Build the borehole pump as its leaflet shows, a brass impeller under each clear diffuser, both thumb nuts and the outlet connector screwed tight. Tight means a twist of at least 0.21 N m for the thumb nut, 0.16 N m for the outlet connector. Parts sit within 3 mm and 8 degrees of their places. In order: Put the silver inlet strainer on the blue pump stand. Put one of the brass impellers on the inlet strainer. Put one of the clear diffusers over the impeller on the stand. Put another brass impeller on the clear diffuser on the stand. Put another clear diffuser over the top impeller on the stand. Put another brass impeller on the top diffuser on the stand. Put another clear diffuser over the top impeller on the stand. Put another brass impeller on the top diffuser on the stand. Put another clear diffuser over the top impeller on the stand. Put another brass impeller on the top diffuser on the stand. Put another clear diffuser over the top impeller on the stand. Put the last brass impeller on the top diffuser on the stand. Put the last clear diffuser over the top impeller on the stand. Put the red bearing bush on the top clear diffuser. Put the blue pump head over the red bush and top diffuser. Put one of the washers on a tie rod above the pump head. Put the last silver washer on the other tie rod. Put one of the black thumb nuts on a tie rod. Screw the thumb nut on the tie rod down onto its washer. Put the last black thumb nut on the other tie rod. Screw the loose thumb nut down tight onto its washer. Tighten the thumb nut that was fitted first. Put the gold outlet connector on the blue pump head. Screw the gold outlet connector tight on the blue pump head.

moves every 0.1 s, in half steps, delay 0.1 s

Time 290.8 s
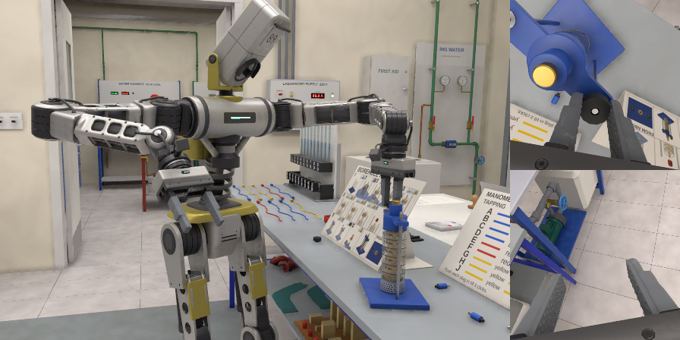C507 R476554464546569445423500436065e383505514 L590561542500600501452499588027e594499613

L500500500500586500500e500500500
L500500500498604501500
L500500500500608500500
L500500500500608500500e500502500
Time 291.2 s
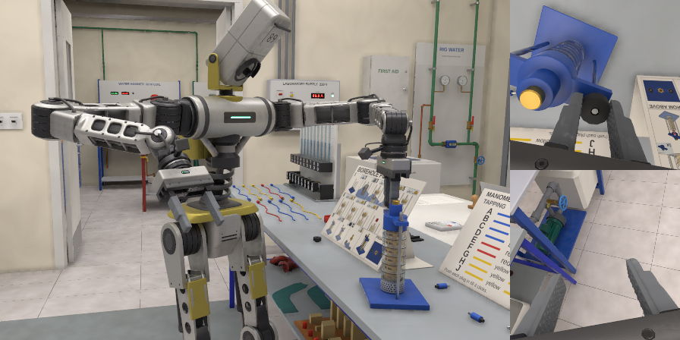C507 R476554464546569445423500436065e383505514 L590561542500600501513499599027e594499613

L500500500498608501500
L500500500500608500500
L500500500500608500500e500502500
L500500500500608500500
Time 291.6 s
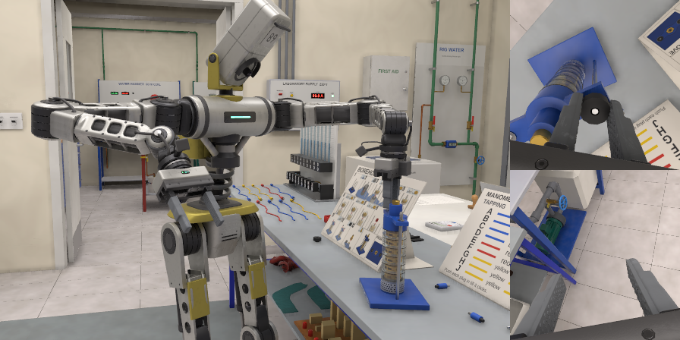C507 R476555464546569445423500436065e383505514 L590561542500600500581500559027e594500614

L500500500500608500500
L500500500500608500500e500498500
L500500500500608500500
L500500500500610500500
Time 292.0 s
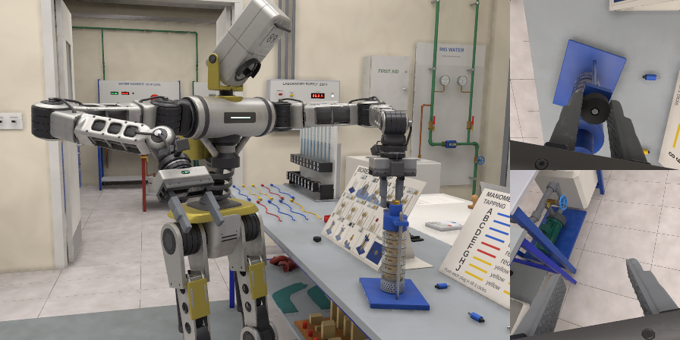C507 R476554464546569445423500436065e383505514 L590561542501600500598499482027e594500614

L500500500500610500500
L500500500500608500500e500498500
L500500500500608500500
L500500500500608500500
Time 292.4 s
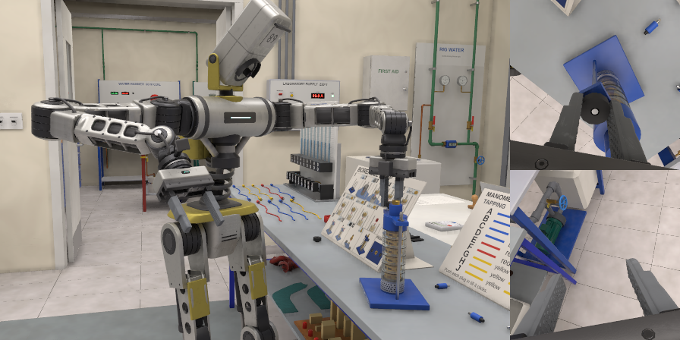C507 R476554464546569445423500436065e383505514 L590561542500600500554500416027e594501614

L500500500500608500500
L500500500500608500500e500500500
L500500500500608500500
L500500500500608500500
